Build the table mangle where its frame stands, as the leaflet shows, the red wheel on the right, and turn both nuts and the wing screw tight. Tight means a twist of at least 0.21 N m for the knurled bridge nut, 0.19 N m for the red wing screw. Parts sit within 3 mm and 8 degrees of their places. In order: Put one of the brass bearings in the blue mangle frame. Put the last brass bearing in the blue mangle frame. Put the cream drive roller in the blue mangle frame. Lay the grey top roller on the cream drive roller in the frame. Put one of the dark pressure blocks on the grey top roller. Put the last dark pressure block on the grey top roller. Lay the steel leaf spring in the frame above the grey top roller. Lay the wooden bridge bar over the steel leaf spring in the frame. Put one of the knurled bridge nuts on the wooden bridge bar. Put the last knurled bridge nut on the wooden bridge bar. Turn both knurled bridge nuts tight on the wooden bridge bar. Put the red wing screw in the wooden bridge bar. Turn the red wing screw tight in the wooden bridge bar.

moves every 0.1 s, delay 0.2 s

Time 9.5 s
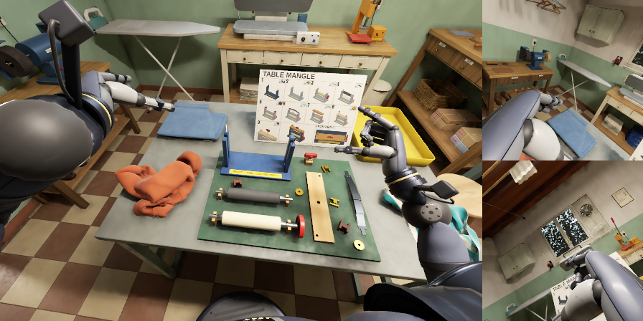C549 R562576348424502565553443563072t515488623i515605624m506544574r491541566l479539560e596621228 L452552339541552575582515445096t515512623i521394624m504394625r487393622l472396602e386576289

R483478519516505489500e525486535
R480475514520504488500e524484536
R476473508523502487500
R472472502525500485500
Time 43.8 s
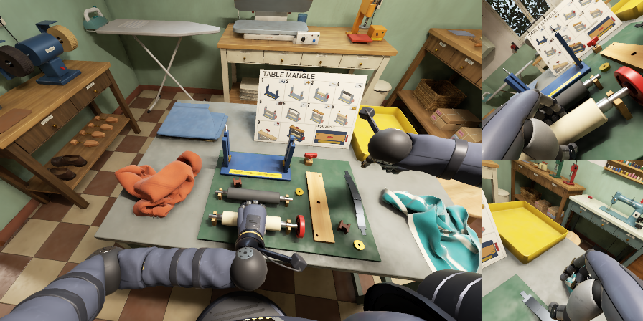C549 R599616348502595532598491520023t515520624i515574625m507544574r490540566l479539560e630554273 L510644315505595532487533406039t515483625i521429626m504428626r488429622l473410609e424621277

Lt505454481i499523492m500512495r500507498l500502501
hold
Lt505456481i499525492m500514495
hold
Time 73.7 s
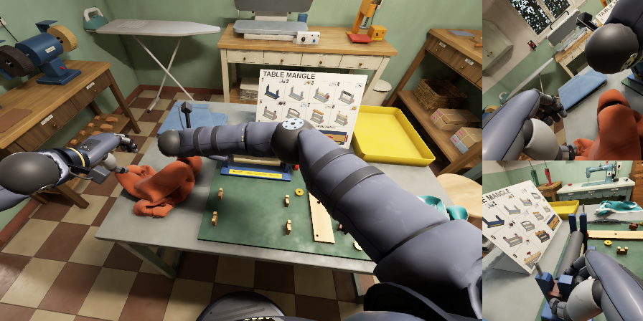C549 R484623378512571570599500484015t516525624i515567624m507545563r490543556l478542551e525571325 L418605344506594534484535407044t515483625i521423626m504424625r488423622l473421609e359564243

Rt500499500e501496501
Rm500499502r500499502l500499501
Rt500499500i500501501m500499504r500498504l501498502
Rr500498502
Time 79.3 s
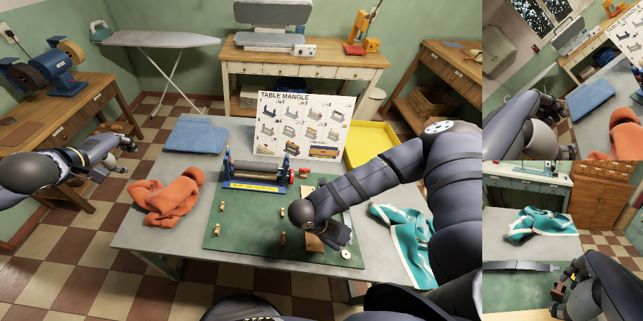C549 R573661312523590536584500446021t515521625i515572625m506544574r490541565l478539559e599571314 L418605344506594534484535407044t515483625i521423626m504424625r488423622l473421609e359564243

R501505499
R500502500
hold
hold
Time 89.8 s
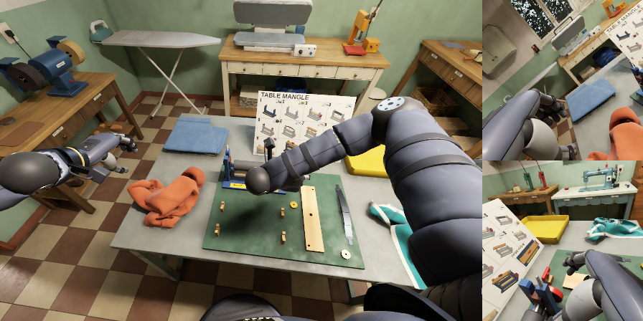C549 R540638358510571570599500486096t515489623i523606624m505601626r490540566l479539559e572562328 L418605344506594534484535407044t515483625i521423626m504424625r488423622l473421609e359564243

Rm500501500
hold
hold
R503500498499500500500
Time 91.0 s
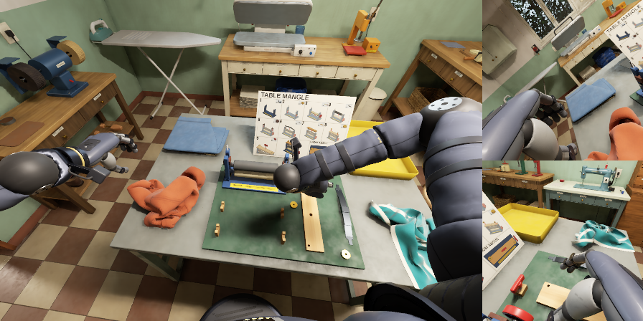C549 R562644348506588547599500486079t515499626i523593626m506594625r490541566l479539560e595558319 L418605344506594534484535407044t515483625i521423626m504424625r488423622l473421609e359564243

R547522489483500502500t500509499i500488500m500488499e538513467
R546523490483500502500t500511500i500488500m500488500e530513470
R545525490483500502500t500511500i500495500m500495500
R539525491485500502500t500510500i500495500m500495500
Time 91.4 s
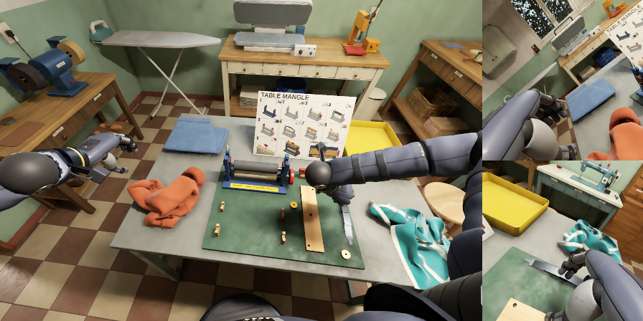C549 R585656341503598519599500486051t515511624i523577625m506578625r490540566l479539560e611562305 L418605344506594534484535407044t515483625i521423626m504424625r488423622l473421609e359564243

R530524493487500501500t500503500e507510490
R520519496490500501500t500503500e503512494
R511513498494500501500t500502500i500498500m500498500r500500499l500500499e500506499
R504506499t501508499i500496499m500496499r500500498l500500498
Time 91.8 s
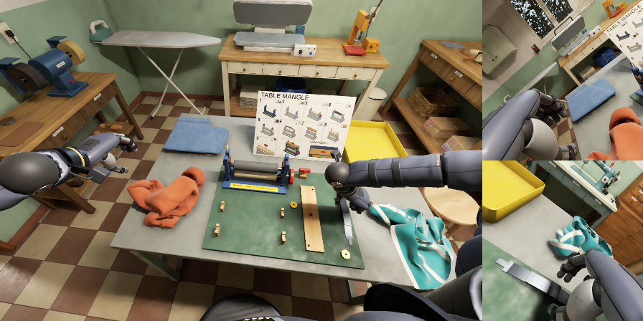C549 R597666338500600501599500486042t515518624i523574625m506575625r490540566l479539560e615566299 L418605344506594534484535407044t515483625i521423626m504424625r488423622l473421609e359564243

R500502500t500503500i500499500m500499500r500500499l500500499
Rt500499500i500502500m500501500r500500501l500500501
R500500500
hold
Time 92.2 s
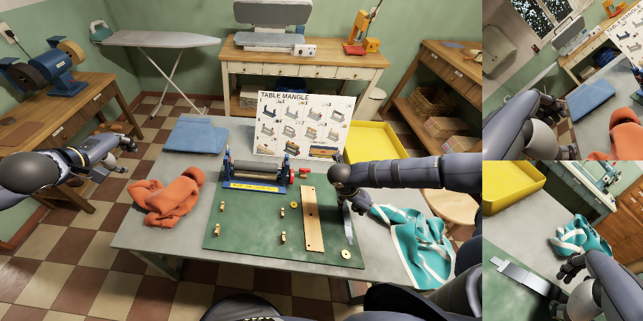C549 R597666338500600500599500486038t515521624i523573625m506574625r490540566l479539559e615566300 L418605344506594534484535407044t515483625i521423626m504424625r488423622l473421609e359564243

R500501499t500499500
R500504499
R500507500
R500510500499501500500
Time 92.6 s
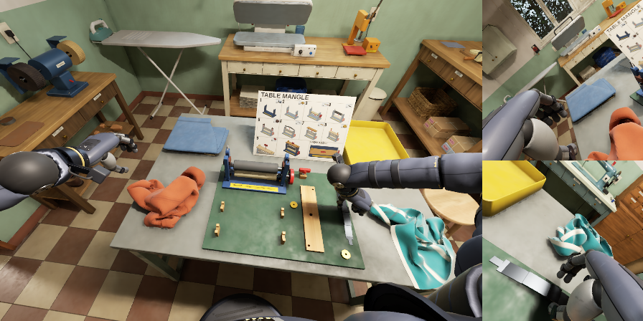C549 R597667338500600500599500486040t515519624i523575625m506575625r490540567l479539560e615567300 L418605344506594534484535407044t515483625i521423626m504424625r488423622l473421609e359564243

R500511500
R500508500
R500505500
hold
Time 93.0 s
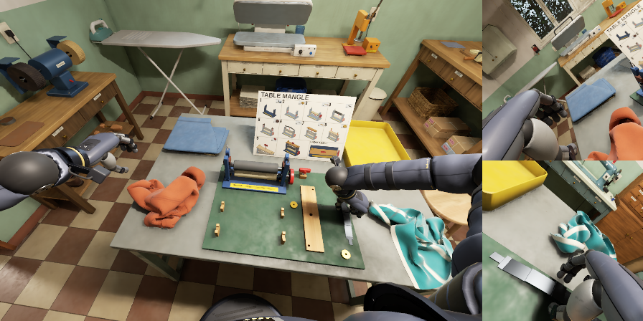C549 R597672337500600499599500485040t515519624i523575625m506575625r490540567l479539560e613569301 L418605344506594534484534407044t515483625i521423626m504424625r488423622l473421609e359564243

hold
Rt500505500i500496500m500496500
Rt500512500i500489500m500489500
Ri500489500m500489500
Rt500511500i500488500m500489500
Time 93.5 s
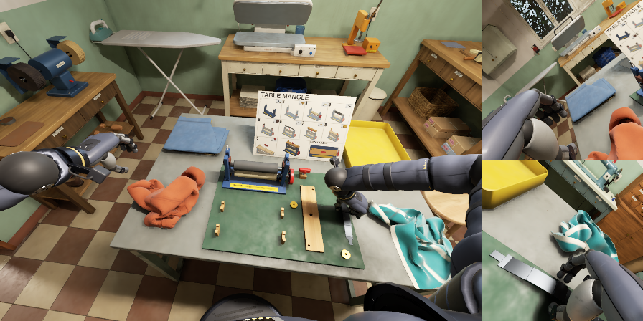C549 R597672338500600499599500485036t515521624i523573625m506573625r490540567l479539560e613569302 L418605344506594534484535407044t515483625i521423626m504424625r488423622l473421609e359564243

Rt500501499i500502500m500502500r500500499l500500499
Rt501510497i499499499m500499498r500500497l500500498
Rt502518493i499495497m500495496l501500497
Rt502519494i499492497m500493496r500500497
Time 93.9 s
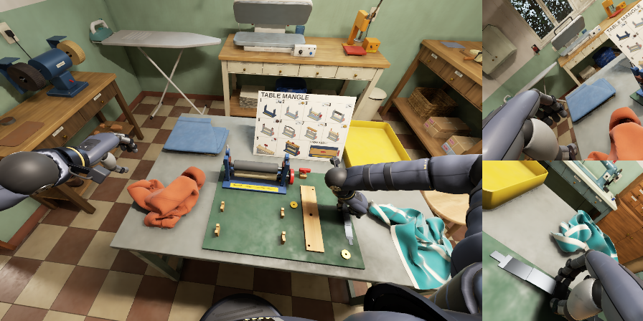C549 R597672338500600499599500485025t515527625i524567626m506567625r490541566l478539559e613569302 L418605344506594534484535407044t515483625i521423626m504424625r488423622l473421609e359564243

Rt502519494i499488497m500489496r500500497l501501497
hold
Rr499500497l500500498
Rr499500497l500500498
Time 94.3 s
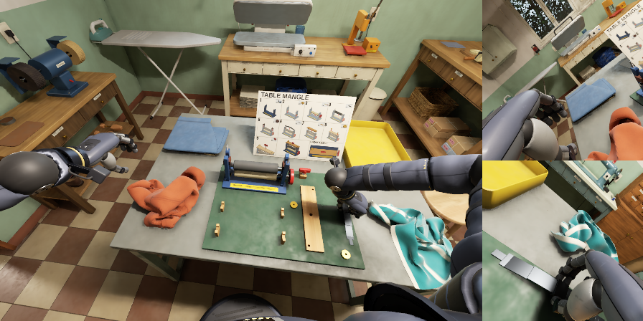C549 R597672338500600499599500485022t515529624i524566625m507566624r491541562l479540555e613569302 L418605344506594534484534407044t515483625i521423626m504424625r488423622l473421609e359564243

hold
R499498500m499490497r500501497l500501498
R499494500500499500500
R499487500500497500500i499490497r500501498l500501498
R498474502501493500500
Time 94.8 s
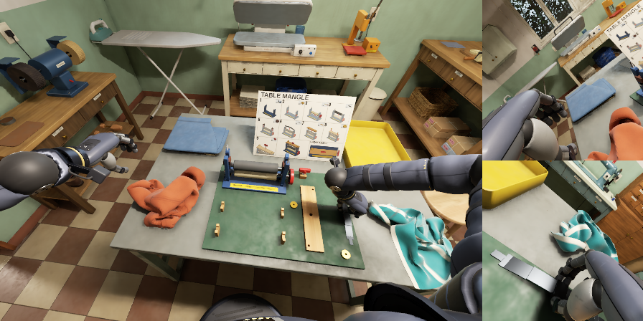C549 R597671338500600499599500485022t515529624i524565625m507566625r490541558l478541553e613569301 L418605344506594534484534407044t515483625i521423626m504424625r488423622l473421609e359564243

R495463504501488500500
R490456508500484500500i498490497r500501499l500500499
R484454513500481500500
R478456517500481500500
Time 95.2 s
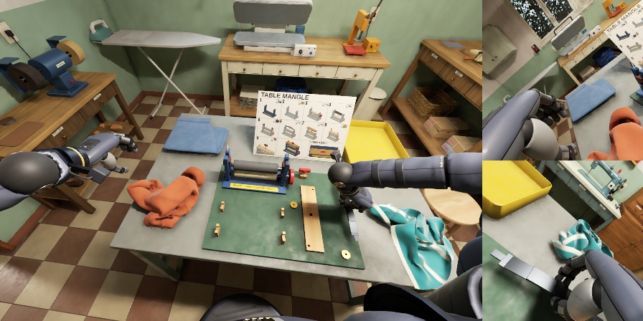C549 R595657340500600500600500502022t515529624i524565625m506566625r490541557l478541552e618562296 L418605344506594534484535407044t515483625i521423626m504424625r488423622l473421609e359564243

R473460520500481499500
R468464522500481499500e493485512
R464467522500481500500
R461471522500481500500
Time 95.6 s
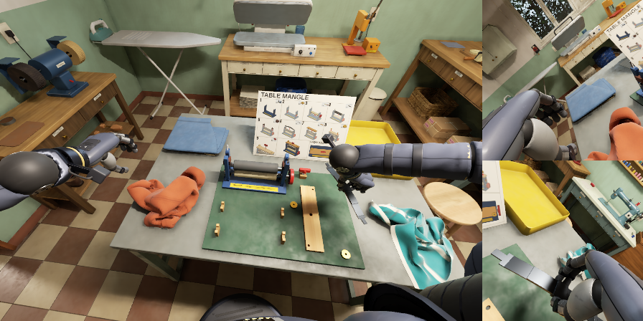C549 R585640347500600500596500528022t515529624i523566625m506566625r490542556l478541551e617556298 L418605344506594534484534407044t515483625i521423626m504424625r488423622l473421609e359564243

R459475522500481500500
R457478521500480500500
R455480520500480500500
R453482519500480501500
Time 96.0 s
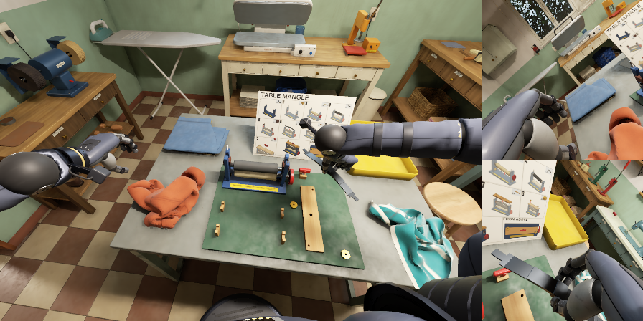C549 R568629357501600500584499555022t515529624i523566625m506566625r490542556l478541551e610552306 L418605344506594534484534407044t515483625i521423626m504424625r488423622l473421609e359564243

R452484517500479501500
R451485515501479500500e476490518
R450487513501479500500e474491518
R450490512500478501500e474493516
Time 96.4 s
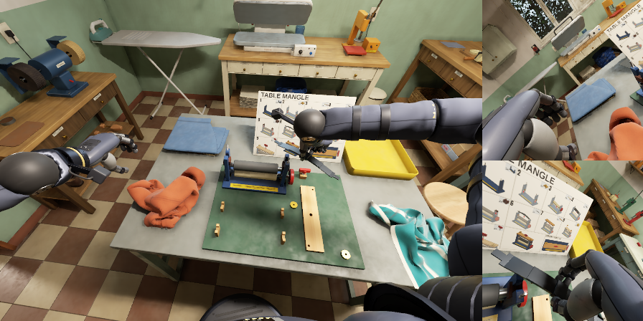C549 R547621365500600500562500578022t515529624i523566625m506566625r490542556l478541551e600548315 L418605344506594534484534407044t515483625i521423626m504424625r488423622l473421609e359564243

R451493512500478501500
R454496512500480501500
R459501512500482501500
R469509510501486500500
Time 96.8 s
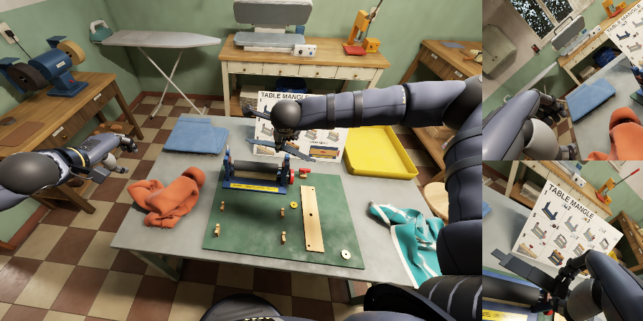C549 R525618371500600500533500594022t515529624i523566625m506566625r490542556l478541551e589546322 L418605344506594534484534407044t515483625i521423626m504424625r488423622l473421609e359564243

R480516506501490500500
R491521503500494501500
R498522501500497501500
R501517500
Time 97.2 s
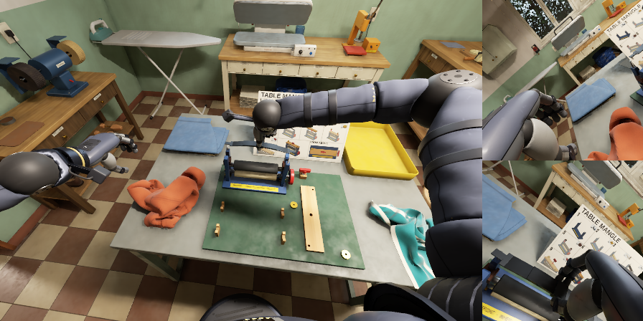C549 R513623375500600500514500599022t515529624i523566625m506566625r490542556l478541551e582550325 L418605344506594534484534407044t515483625i521423626m504424625r488423622l473421609e359564243

R500511500
R499505500
R500501499
hold
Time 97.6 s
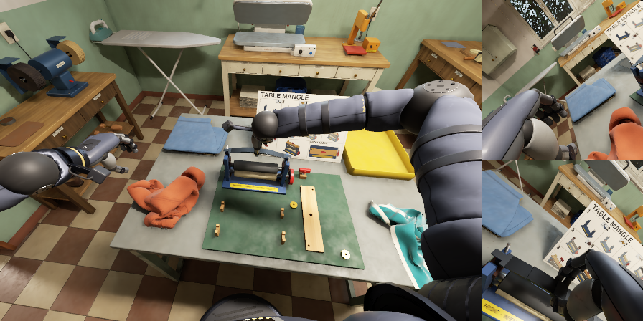C549 R512630375500600500513500599022t515529624i523566625m506566625r490542556l478541551e581553325 L418605344506594534484534407044t515483625i521423626m504424625r488423622l473421609e359564243

hold
hold
hold
R500499500
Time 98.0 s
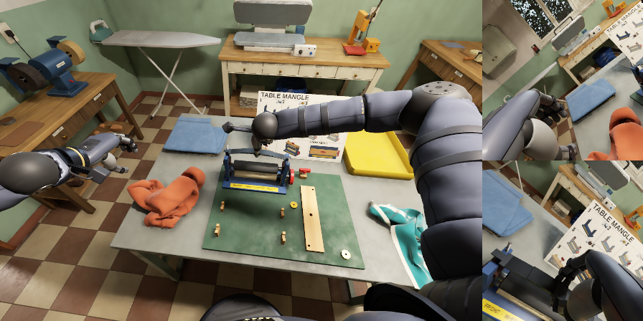C549 R513630375500600500513500599022t515529624i523566625m506566625r490542556l478541551e582553325 L418605344506594534484534407044t515483625i521423626m504424625r488423622l473421609e359564243

R500500500500500499500t501519495m499490496r500501499
R500502500500499499500
R500505500
R500509500
R500512500
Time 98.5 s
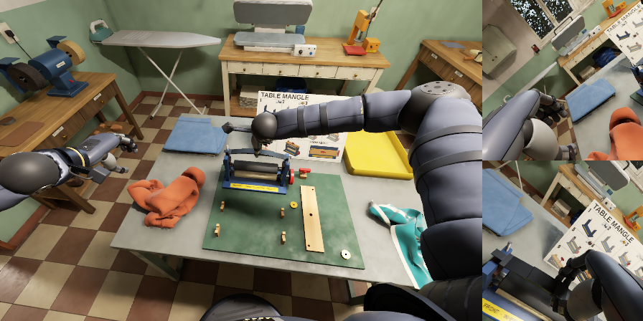C549 R513631376501600500512500599022t515529624i523566625m506565625r490543556l478541551e581554325 L418605344506594534484534407044t515483625i521423626m504424625r488423622l473421609e359564243

R500512500
R500512499
R500512499
R500510500
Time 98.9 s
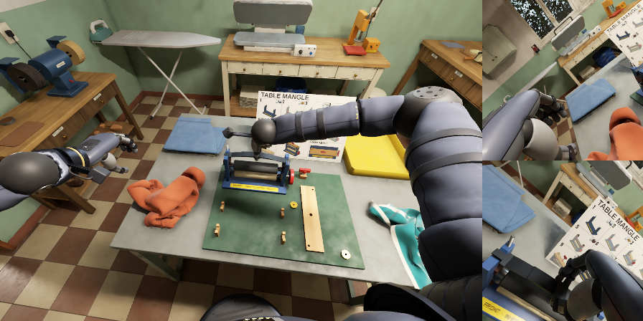C549 R513637376501600500512500599022t515529624i523565625m506565625r490543556l478541551e580557326 L418605344506594534484534407044t515483625i521423626m504424625r488423622l473421609e359564243

R500507500
R500505500t500515496i500492498m500493497
Rt500505499i500497499m500497499
Rt500499500i500501500m500501500
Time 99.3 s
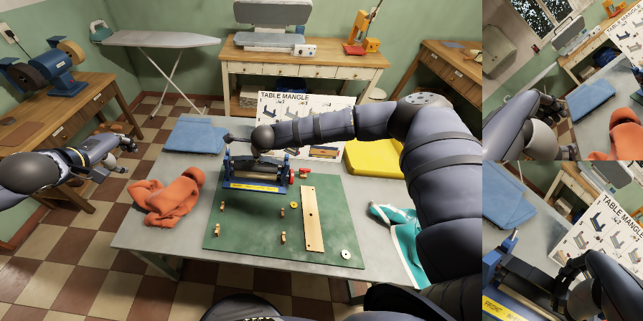C549 R513640376501600500512500599022t515528624i523565625m506565625r490543556l478541551e579559326 L418605344506594534484534407044t515483625i521423626m504424625r488423622l473421609e359564243

Rt500498500i499503500m500502500
Rt500497500i500504500m500504500
Rt500496500i500504500m500505500
Rt500491500i500508500m500509500r500498504l500500503
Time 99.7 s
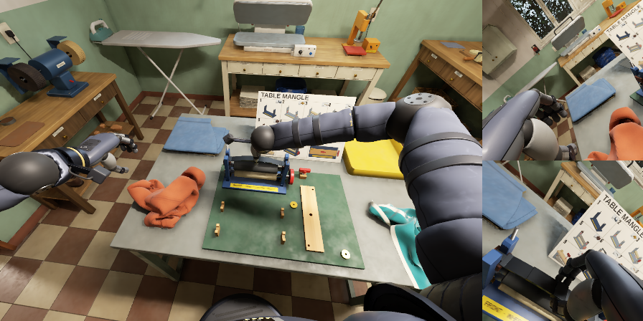C549 R513641376501600500512500599026t515526625i523567625m506567625r490543556l478541551e579559326 L418605344506594534484535407044t515483625i521423626m504424625r488423622l473421609e359564243

Ri500507500l500499503
Rr500498507l501498506
R500500500r500499505l501499504
Rr500500504l500500503
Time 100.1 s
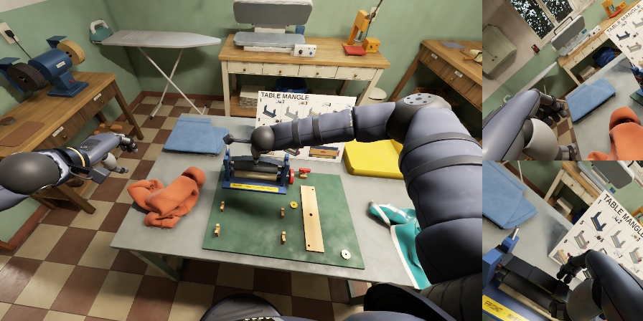C549 R513641376501600500512500599042t515518625i523575625m506576625r490541559l478541554e579559326 L418605344506594534484535407044t515483625i521423626m504424625r488423622l473421609e359564243

Rr500500502l500500502
Rr500500502
Rr500500502
Rl501500501
hold
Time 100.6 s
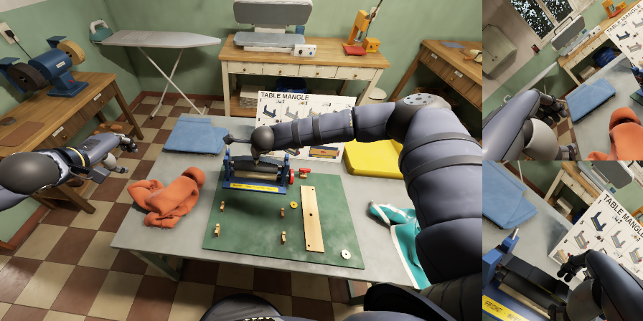C549 R513641376501600500512500599045t515517625i523576625m506577625r490541566l479540559e579559326 L418605344506594534484535407044t515483625i521423626m504424625r488423622l473421609e359564243

hold
Ri500502501
Rt500493501i500509502m500505501r500500504l500499501
Rt500483501i499515502m500514502r499501525l501497514
Rt500475499i498523499m499524501r496525551l499508538
Rt500477497i498521497m498524499r497554552l495540547
Rm498517498r498564530l491562531
Rr498546507l494553509
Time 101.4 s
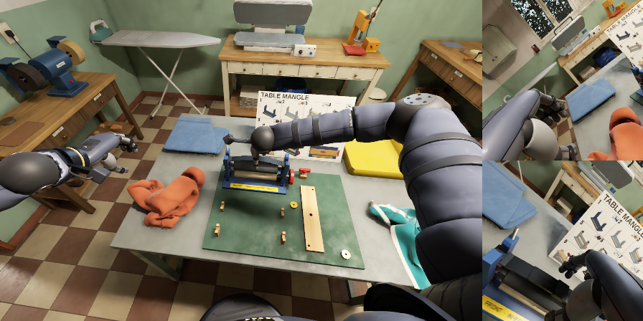C549 R513641376501600500512500599090t515494625i522600626m505599627r487559614l478546596e579559326 L418605344506594534484535407044t515483625i521423626m504424625r488423622l473421609e359564243

Rr501520498l498529495
Rr501507499l500510496
Rl500506497
Rr500502500
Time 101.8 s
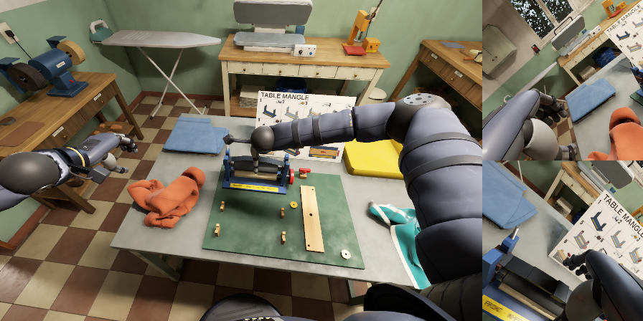C549 R513641376501600500512500599096t515488623i521606624m504606625r487604622l472600605e579559326 L418605344506594534484534407044t515483625i521423626m504424625r488423622l473421609e359564243

hold
Rl500501499
hold
hold
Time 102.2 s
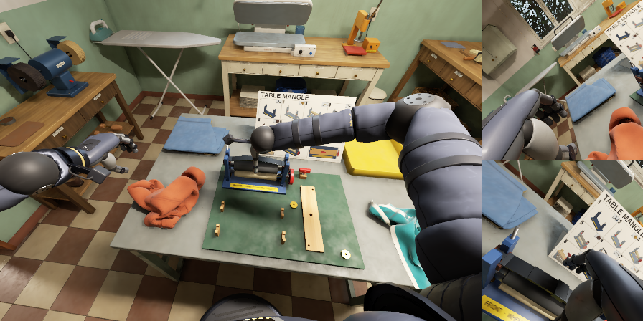C549 R513641376501600500512500599096t515488623i521606624m504606625r487607622l472604603e579559326 L418605344506594534484535407044t515483625i521423626m504424625r488423622l473421609e359564243

hold
hold
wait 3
R500494500
R501487499500501499500
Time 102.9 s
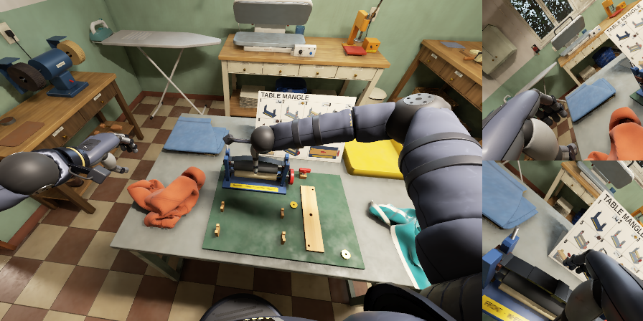C549 R513641376501600500512500599096t515488623i521606624m504606625r487607622l473601604e579559326 L418605344506594534484535407044t515483625i521423626m504424625r488423622l473421609e359564243

R504481497500504500500
R508477495500508500500t500501500i500499500m500499500r500499500
R517479492500513500500e507486497
R523484490500518500500t500503501i500497501m500496500r500496500l499501500
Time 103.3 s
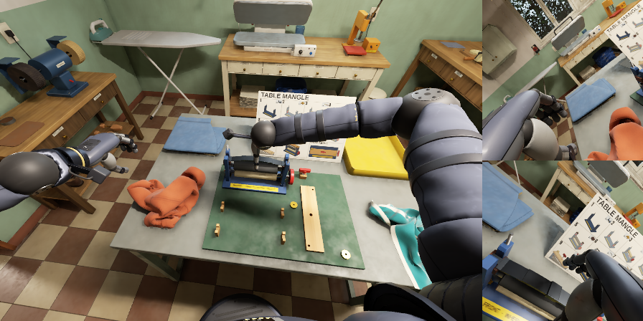C549 R515633375501600500518500598096t515488623i521605624m504606625r487607622l473601604e581555326 L418605344506594534484534407044t515483625i521423626m504424625r488423622l473421609e359564243

R528491490500521500500
R530496490500523500500t500505501i500499499m500495500r500497500l500499501
R531498489500523500500t500508502i500501500m500499501r500497500
R531500488499523500500t500513502i500499500m500499500r500495500l500497502
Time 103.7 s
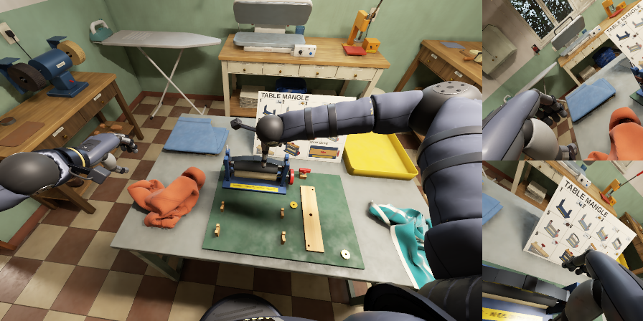C549 R526628370500600500548499588095t515491624i521600626m504602625r487603622l472602604e586552323 L418605344506594534484535407044t515483625i521423626m504424625r488423622l473421609e359564243

R533503484499523499500t500503500i500501499m500495500l500498501
R534506480500522499500t500502499i500497499m500495500r500496500l500496502
R534512475500522500500t500499499i500497498m500495500r500496500l500497501
R534518472500523500500t500501500i500504499m500499500r500497500l500498501
